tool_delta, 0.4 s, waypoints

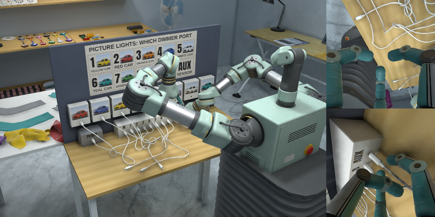R 109 888 1546, -45 77 46, 23 60 -77, 31, tips 0 28 102, 18 10 146, -18 11 147. L 24 697 1262, 0 100 0, -58 0 81, 28, tips 0 22 132, 19 -11 133, -19 -11 133. Base. Camera 924, 0 47 88, 100 0 0

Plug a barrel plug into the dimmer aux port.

R500500501501500500488t500500500i491495500m508495501 L500500500500500500501t500500501i500500500m500500499 B500499500
